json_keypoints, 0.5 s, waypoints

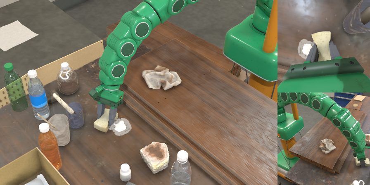R 130 865 18, -13 32 -94, 93 38 0, 37. Camera -768 1446 1138, 56 -47 -68, -65 -76 -2
{"arm": {"points": [146.1, 826.8, 130.4, 104.2, 854.5, 17.8, 156.8, 875.8, 17.7]}}

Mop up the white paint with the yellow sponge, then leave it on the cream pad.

{"arm": {"points": [140.5, 824.3, 129.8, 103.8, 854.1, 17.2, 146.3, 871.2, 17.2]}}
